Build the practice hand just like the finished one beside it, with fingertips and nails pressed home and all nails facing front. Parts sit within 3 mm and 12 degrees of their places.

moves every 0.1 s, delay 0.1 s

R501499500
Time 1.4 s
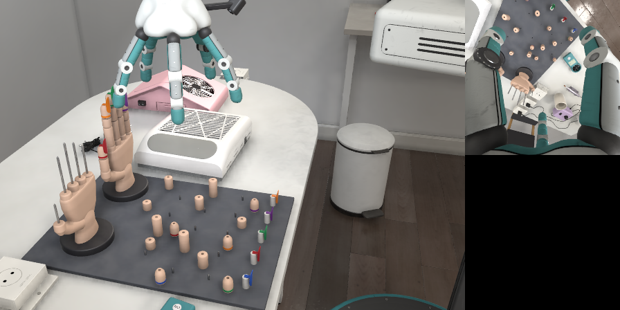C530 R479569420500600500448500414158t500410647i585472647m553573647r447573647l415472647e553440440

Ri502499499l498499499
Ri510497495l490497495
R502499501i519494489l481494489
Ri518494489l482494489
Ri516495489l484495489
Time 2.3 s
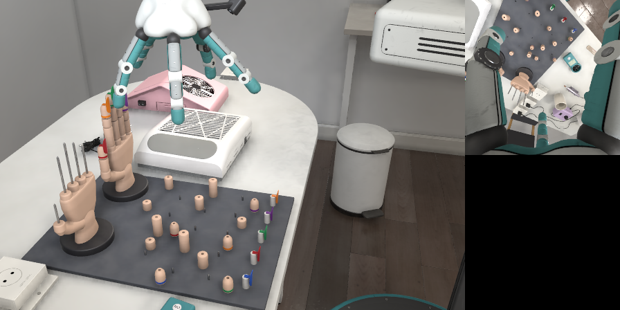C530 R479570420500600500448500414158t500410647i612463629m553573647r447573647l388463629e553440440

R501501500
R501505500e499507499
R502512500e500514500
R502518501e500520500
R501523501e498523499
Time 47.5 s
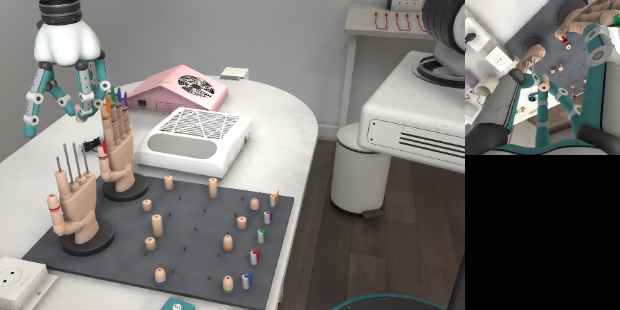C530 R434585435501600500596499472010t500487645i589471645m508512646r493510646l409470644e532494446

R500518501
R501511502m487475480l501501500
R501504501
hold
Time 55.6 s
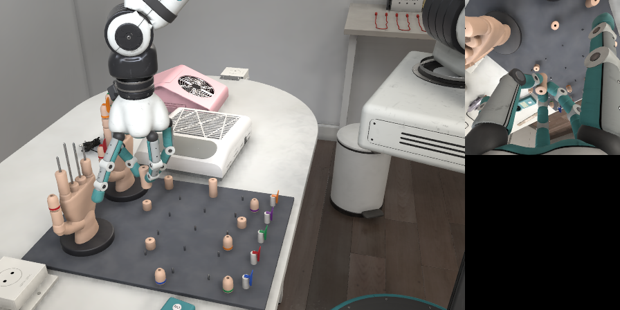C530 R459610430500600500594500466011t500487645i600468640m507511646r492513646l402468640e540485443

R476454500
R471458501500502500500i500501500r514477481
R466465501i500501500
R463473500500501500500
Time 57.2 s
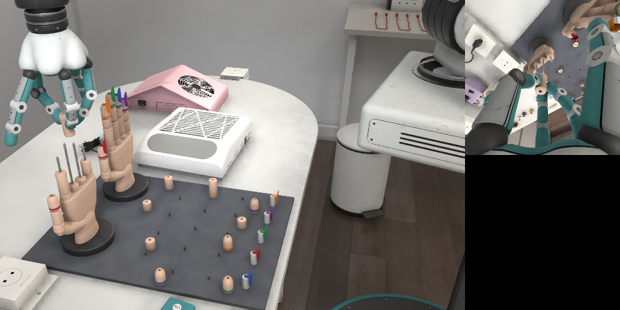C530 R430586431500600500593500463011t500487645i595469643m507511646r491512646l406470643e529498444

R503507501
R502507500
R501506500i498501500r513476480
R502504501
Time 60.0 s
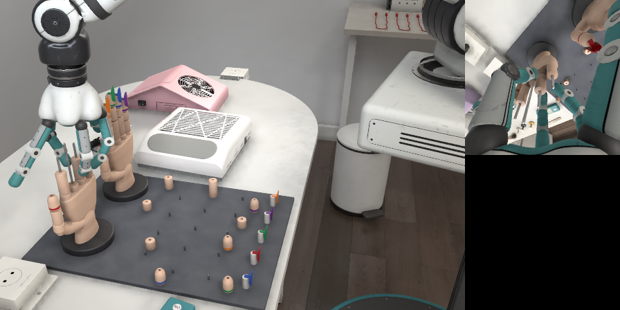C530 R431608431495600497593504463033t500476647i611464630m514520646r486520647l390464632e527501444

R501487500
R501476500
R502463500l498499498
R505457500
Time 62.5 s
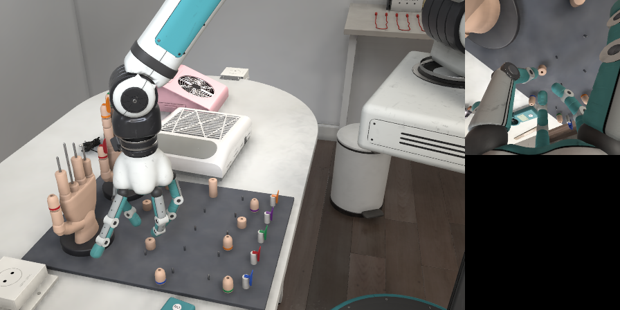C530 R461633420500600500595500467033t500476647i612464629m514520646r486520647l389464631e531497437

R499512502
R499518502
R499520501t500502500i501500500m500499500r501498500l498499498
R500516501t500505500m498496500r503496500
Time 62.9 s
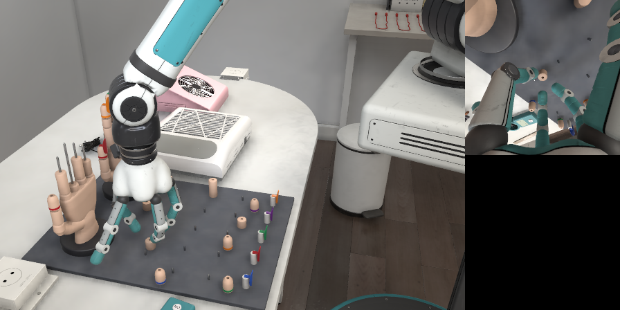C530 R461638421500600500595500467033t500476647i612464629m514520646r486520647l389464631e528500437

R501511501t500505500r503496500
Rt500505500m497496500r503495500
R501500500t500505500m497496500r503495500
Rt500505500m497496500r503495500
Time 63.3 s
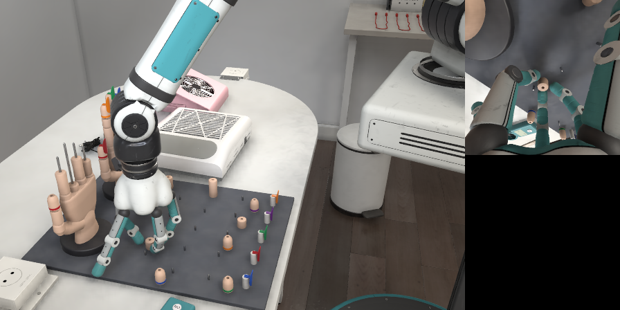C530 R460644421500600500595500467023t500481647i613464629m512516647r489516647l389464631e526504436

Rt500505500m497496500r504495500
Rt500506500m497496500r504495500
R501497501t500508495i499500501m496494496r505494495l499500499
R501490501t500519487i497501503m489486489r511485488l502500501
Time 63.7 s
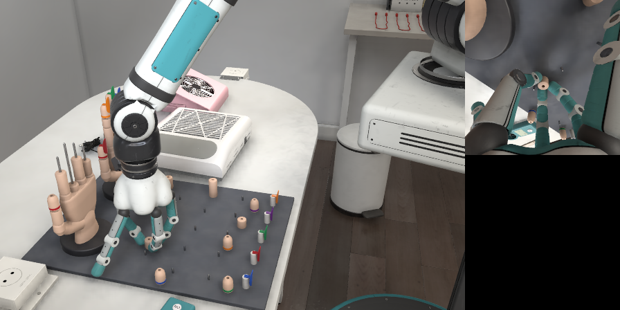C530 R460643421500600500595500467015t500485648i613464629m510513648r491512648l389464631e526504436

R501480500t500528478i494502506m484479481r516478480l505501504
R499466500t500528478i492502506m483479481r516478480l506502505
R497457500500499500500i493502506l505502504
R495452500i494502505l503501502
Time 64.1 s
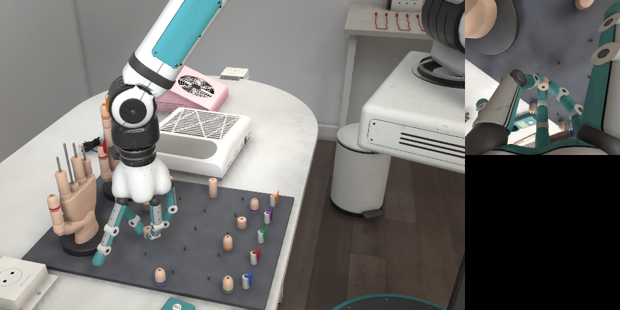C530 R460635421500600500595500467011t500488646i607465634m509512646r492511646l396466637e529499437

R493451499i494502504l502501501
R489451499500499500500t500526480i496501503
R485452500i497501502
R480454500500499499500i496501502r517478481l497499498
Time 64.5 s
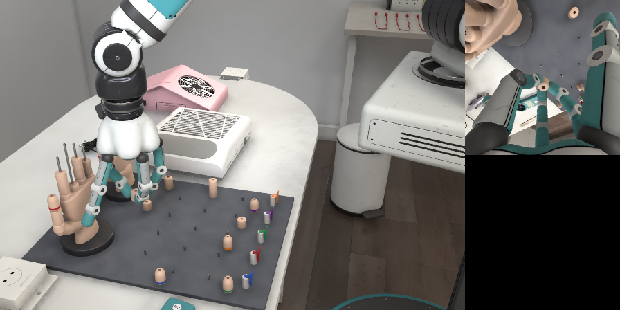C530 R456614421500600500595500469011t500488645i600468640m509512646r492511646l404469642e536490439

R476457499500499499500i498501501
R472460498500499500500i497501501
R468464499i496501502r517478480
R465472499500499500500
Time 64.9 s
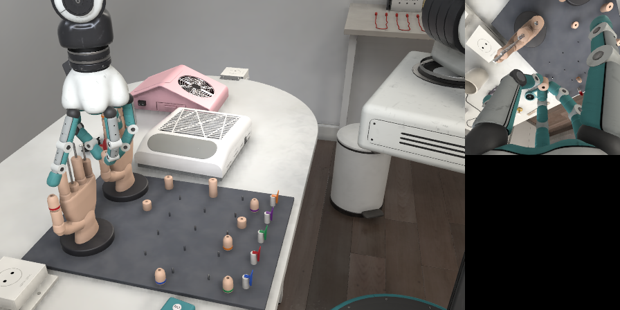C530 R445595420500600500595500470011t500488645i597469641m509512646r492511646l403469642e536490440

R465481499i495502503
R470493498
R478502498
R490508500
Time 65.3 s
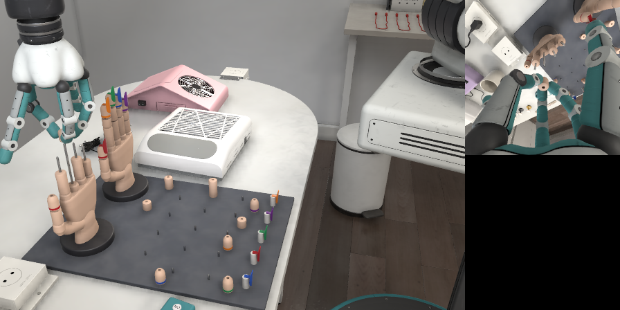C530 R430587420501600500596499471011t500488645i592470644m509512646r492511646l403468642e528501439

R498509501
hold
R502501500
hold
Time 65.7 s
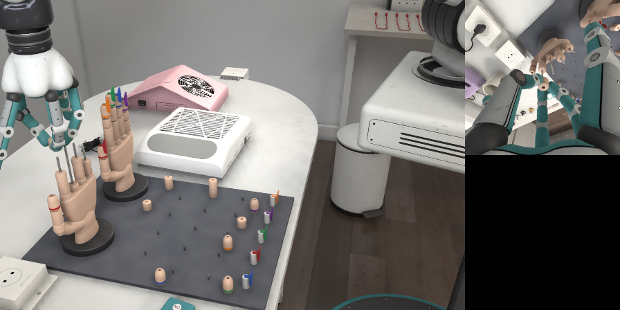C530 R427590420501600500596499471011t500488645i591471645m509512646r492511646l403468642e525505439

hold
R502501499
R502504497i499500500m483479481r518479480
R502506498
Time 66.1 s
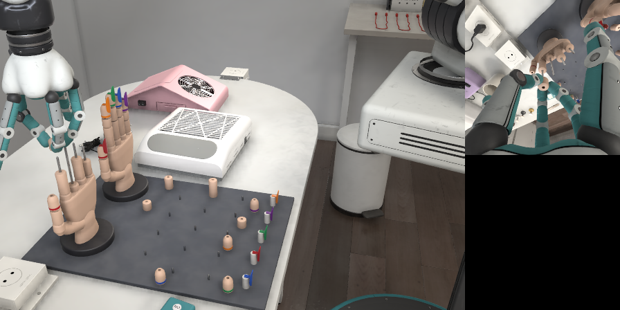C530 R427591419500600500596500471011t500488645i591471645m509512646r492511646l403468642e525505439

R502506500
R502505501
R501504500
R501503500
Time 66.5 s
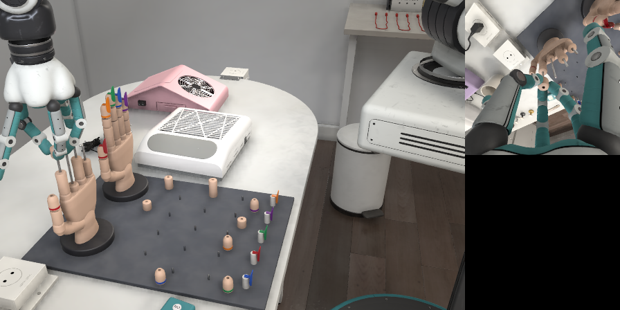C530 R427594419501600500596499471011t500488645i590471645m509512646r492511646l403468642e524506438

hold
hold
R502498500
hold
Rt500525481i499500500m482480481
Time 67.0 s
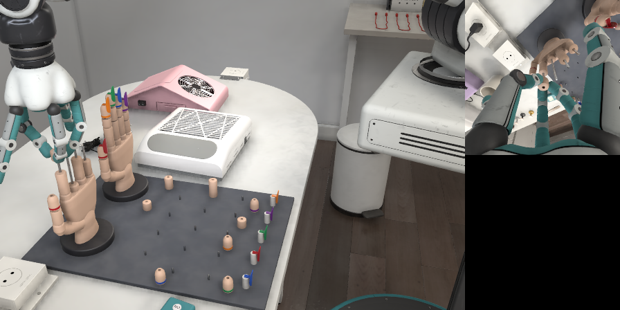C530 R427595419500600500596500471011t500488645i590471645m509512646r492511646l403468642e524507438

R501502501
R501509501499499498500
R501513501498499497500t500514492m490489492r510488491l499500499
R501512501t500501500i501500500m500499500r501500500l499500500
R502506501t500499500m501500500r500501500
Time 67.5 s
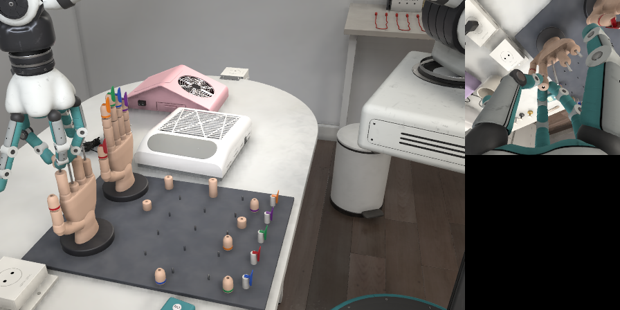C530 R427599419503600498596497472012t500488646i589471645m509512646r492511647l403469642e522510438

Rm500500499l499499499
Rt500500499m500500499r500500499
Rt500499499i501500499m500501499r499501499l499500500
Rt500495499i503499499m502504499r497504499l499500499
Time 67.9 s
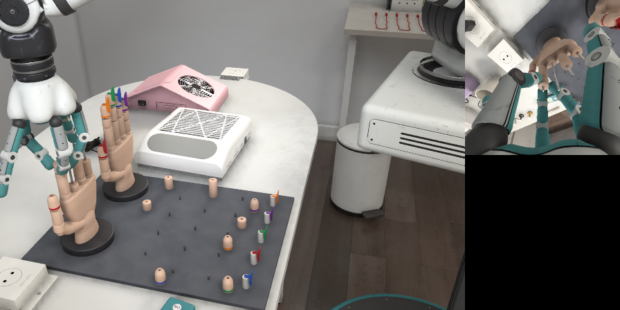C530 R427601419503600498596496472016t500485646i590471645m511514646r491513647l403468642e522510438

Rt500490500i512496493m505508500r494508500l492498494
Ri513496492m504507501r495506501l490497493
Rt500495501i515495490m502503501r497504501
Ri511496491l494498495
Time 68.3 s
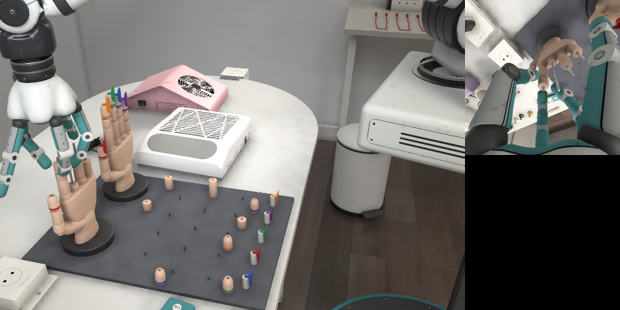C530 R427601419503600498596496472031t500477646i599468640m514520646r486519647l399468640e522510438

Ri509497493l494498494
Rl494498494
Rl494498495
R501498501i503499497
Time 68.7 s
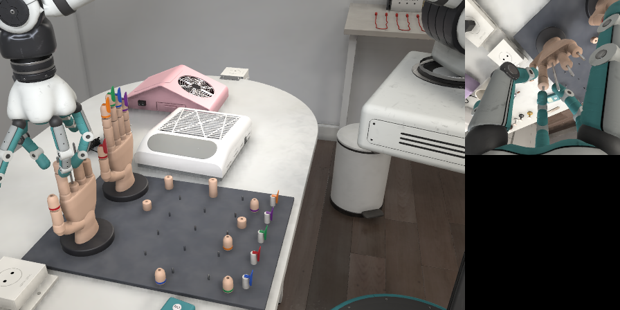C530 R427601419503600498596496472033t500475646i610464632m515520647r485520647l391465632e522510438

R501491501
R501482501
R505472503500501500500i502499498
R511467507500503500500
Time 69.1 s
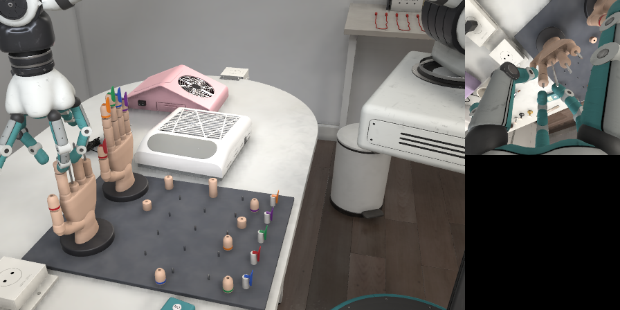C530 R427597419503600498596496472033t500475646i611464631m515520647r485520647l387463629e523509439

R523472515500506501500
R534482524500508501500i501500499
R541493529501510501500
R543503530501511501500
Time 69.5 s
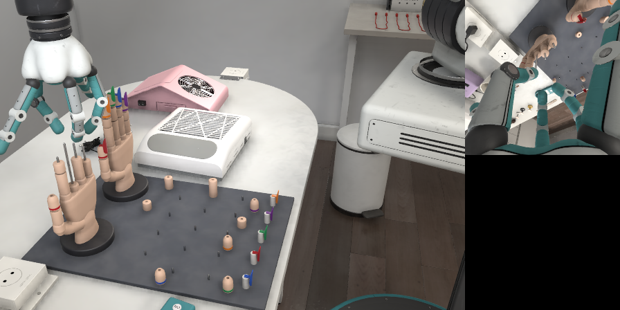C530 R436586425502600498593497464033t500475646i613463629m515520647r485520647l387464629e532494442

R544512529501511500500
R544517530501511500500i502499498
R542520530501511500500
R541521529501512500500
